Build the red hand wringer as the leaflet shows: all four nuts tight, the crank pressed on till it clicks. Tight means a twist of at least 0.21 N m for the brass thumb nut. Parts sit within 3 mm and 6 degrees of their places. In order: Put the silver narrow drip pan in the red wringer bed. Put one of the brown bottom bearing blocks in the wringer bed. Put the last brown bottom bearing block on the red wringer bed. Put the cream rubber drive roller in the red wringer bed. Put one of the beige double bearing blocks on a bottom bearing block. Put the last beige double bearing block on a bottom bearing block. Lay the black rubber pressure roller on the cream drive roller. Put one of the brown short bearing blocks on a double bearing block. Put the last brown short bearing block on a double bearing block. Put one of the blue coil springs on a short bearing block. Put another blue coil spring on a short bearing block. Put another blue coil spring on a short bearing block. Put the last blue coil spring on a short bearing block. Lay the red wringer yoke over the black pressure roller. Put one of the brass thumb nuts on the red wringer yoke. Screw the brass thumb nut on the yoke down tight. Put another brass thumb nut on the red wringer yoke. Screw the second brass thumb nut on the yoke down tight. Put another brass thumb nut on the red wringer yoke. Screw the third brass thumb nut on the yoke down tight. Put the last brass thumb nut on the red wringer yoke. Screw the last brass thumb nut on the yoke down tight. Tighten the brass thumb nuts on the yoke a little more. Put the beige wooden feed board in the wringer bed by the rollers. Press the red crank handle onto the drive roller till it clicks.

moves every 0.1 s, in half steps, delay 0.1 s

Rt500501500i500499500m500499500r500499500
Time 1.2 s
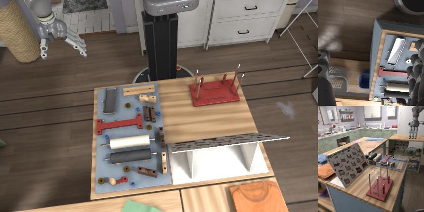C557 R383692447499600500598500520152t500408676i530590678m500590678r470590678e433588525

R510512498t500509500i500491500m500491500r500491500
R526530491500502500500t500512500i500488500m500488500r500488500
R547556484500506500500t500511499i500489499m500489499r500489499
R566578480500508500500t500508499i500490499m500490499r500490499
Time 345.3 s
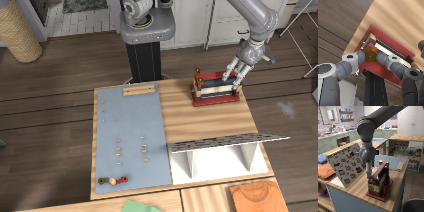C557 R587713431501600501415501447020t500477675i530595676m500520677r470595676e513606483

R499502498500598500500
R499502498500562500500m500484494
R499502498500520500500
hold
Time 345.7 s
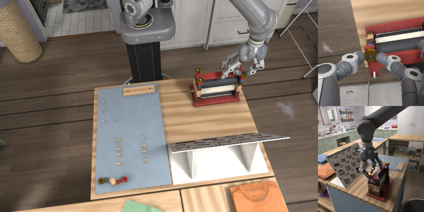C557 R587713431501600500401501510020t500477675i530595676m500520677r470595676e515606487

hold
R499502498498500501500t500506498m500491497
Rt500501500m500499500
Rt500499500m500501500
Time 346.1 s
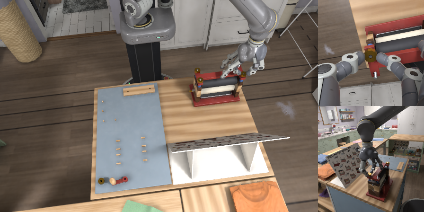C557 R587713431501600499401501512021t500476675i530595676m500521677r470595676e515606487

Rt500497500m500502500
Rt500496500m500503500
Rm500503500
hold
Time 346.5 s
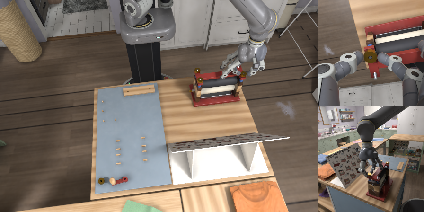C557 R587713431501600499401501512027t500473675i530595676m500523678r470595676e516606487

Ri500511494m500503500r500511494
R501500502500480500500t500499500i500519489r500519489
R501500502500438500500i500520488m500502500r500520488
R500500500500408500500t500499500i500518488r500518488
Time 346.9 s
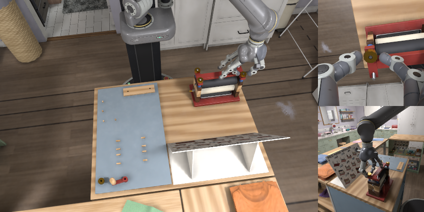C557 R587713431501600499400501498032t500471676i530608669m500526678r470608669e515606487

R499500498500398500500i500512491r500511492
R500500500500396500500i500508494r500508494
R500500500500398500500
R500500500501400502500
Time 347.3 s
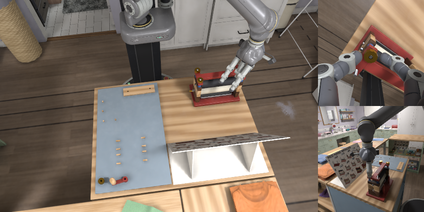C557 R587713430501600500431500428033t500471676i530624658m500527678r470623659e512606483

R500500500501398502500r500501499
R500500500500398500500
R500498500500398500500
R500498500500398500500
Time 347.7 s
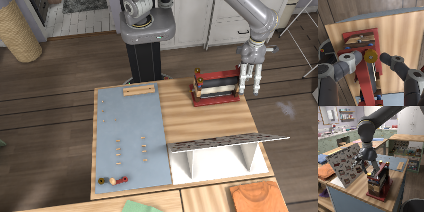C557 R587714430500600500503500400033t500471676i530624657m500527678r470624657e510606478

R499500498500398500500e484506472
R499500498500398500500
R500500500500400500500i500500499
R501500502501400502500
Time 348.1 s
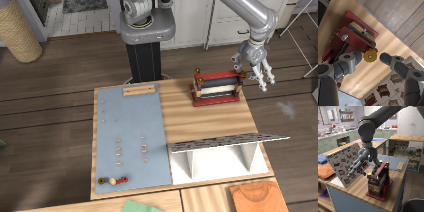C557 R588713430500600500580500440033t500471676i530624658m500527678r470625657e505608472

R499500503501398502500i500501499
R500500500500398500500
R498500501500398500500
R498500501500398500500
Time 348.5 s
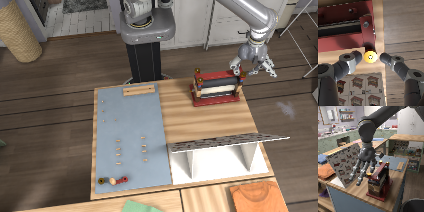C557 R588713430500600500599500516033t500471676i530625656m500527678r470625657e503609468

R500500500500398500500
R500500500500398500500
R500500500500400500500
R500500500498402501500e486514473
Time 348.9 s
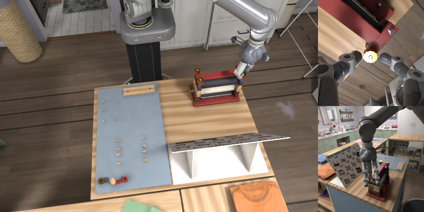C557 R588713431500600500565500576033t500471676i530625657m500527678r470625657e501610465

R500500500498402501500
R497500499500404500500
R500500500500410500500
R500500500500444500500
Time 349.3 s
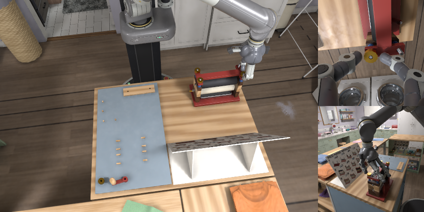C557 R588713431500600499496501600033t500471676i530625657m500527678r470625657e498613460

hold
hold
hold
Rt500504500m500496500
hold
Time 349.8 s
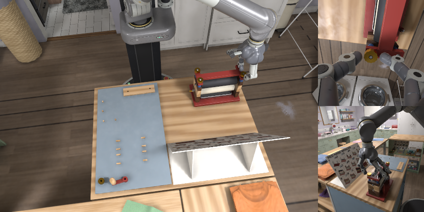C557 R588714431501600499480501598033t500471676i530625657m500527678r470625657e497614458

Rt500504500m500496500
Rt500501500m500499500
Rt500505498i500497502m500491497r500498502
Rt500514495i500493506m500478491r500494505
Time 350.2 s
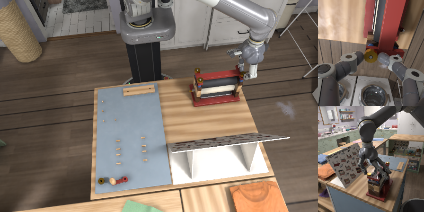C557 R588714431501600499480501598026t500474676i530625657m500523678r470625657e497614458

Rt500522491i500493506m500466484r500493506
Rt500523491i500492506m500467484r500492506
R500498500500524500500i500492506r500492506e508492514
R500500500500566500500t500521491i500492506m500468485r500492506e522478541
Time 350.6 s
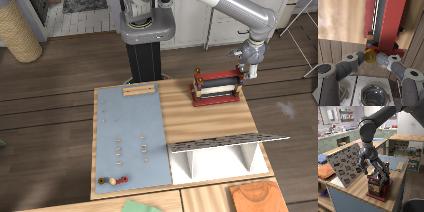C557 R588714431501600499483501598020t500477675i530616664m500520677r470616664e497614458

R499498498500594500500t500519492i500492505m500470486r500492505
R499498498500602500500t500519493i500492505m500471487r500492505
R499500498500602500500t500518493i500492505r500492505
R499498498500602500500i500492505m500472488r500492505
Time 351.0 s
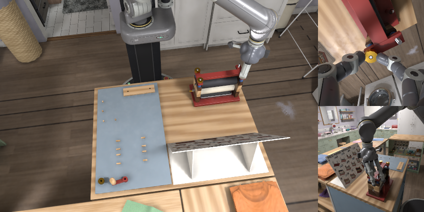C557 R588714431500600499551501586020t500477675i530606670m500521677r470607670e501610465

R499498498500602500500t500517494i500492504m500472488r500493504
R499498498502602499500i500495502m500473488
R499498498501602497500t500516494i500497501
R499498498500602500500i500497501m500474489r500498501
